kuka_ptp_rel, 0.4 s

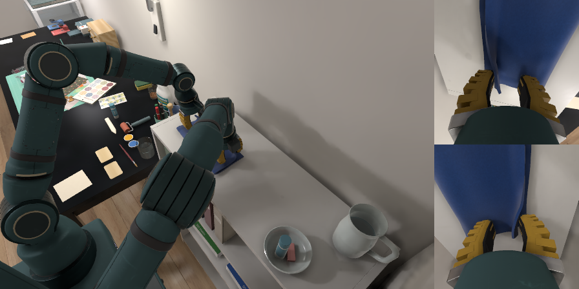R joints -23 49 10 79 -36 59 -40, 605 77 31, 17 -1 -99, 98 -2 17, 41. L joints 5 29 1 93 -25 49 -83, 606 273 32, 17 -1 -99, -98 3 -17, 41. Torso joints 149. Camera 250 -358 689, 39 55 -74, 80 -60 -2

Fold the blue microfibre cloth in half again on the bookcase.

R: PTP_REL {A1 0.10, A2 -4.13, A3 0.30, A4 0.47, A5 2.43, A6 3.90, A7 1.39}
R: GRIP(81.6)
L: PTP_REL {A1 0.40, A2 4.00, A3 0.34, A4 -5.47, A5 1.44, A6 8.32, A7 -2.23}
L: GRIP(40.0)
